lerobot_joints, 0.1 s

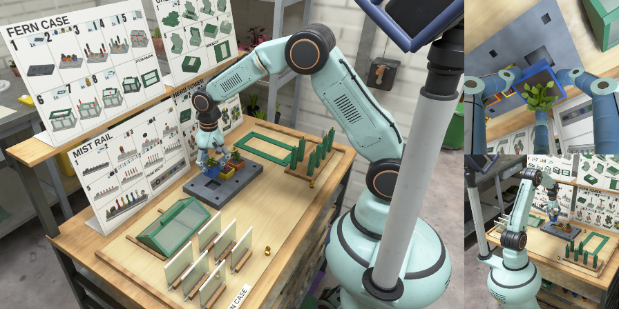R joints -6 33 92 -1 51 -19, 537 54 125, -1 0 -100, 90 43 -1, 51, tips 0 -35 146, 24 14 146, -33 19 146. Torso joints 321. Base. Camera -25 793 810, 44 -69 -57, -84 -54 0
{"j1.pos": -5.8, "j2.pos": 33.0, "j3.pos": 92.5, "j4.pos": -0.6, "j5.pos": 51.0, "j6.pos": -19.3, "grip.pos": 36, "thumb_x.pos": 0.0, "thumb_y.pos": -35.3, "thumb_z.pos": 146.3, "index_x.pos": 24.4, "index_y.pos": 14.2, "index_z.pos": 145.7, "middle_x.pos": -32.5, "middle_y.pos": 18.7, "middle_z.pos": 146.4, "t1.pos": 321.4, "forward.pos": 0.0, "left.pos": 0.0, "turn_left.pos": 0.0}

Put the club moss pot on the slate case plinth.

{"j1.pos": -5.7, "j2.pos": 35.6, "j3.pos": 94.3, "j4.pos": -0.4, "j5.pos": 46.3, "j6.pos": -19.6, "grip.pos": 26, "thumb_x.pos": 0.0, "thumb_y.pos": -26.1, "thumb_z.pos": 143.9, "index_x.pos": 16.4, "index_y.pos": 8.2, "index_z.pos": 142.7, "middle_x.pos": -20.4, "middle_y.pos": 10.1, "middle_z.pos": 142.5, "t1.pos": 321.4, "forward.pos": 0.0, "left.pos": 0.0, "turn_left.pos": 0.0}
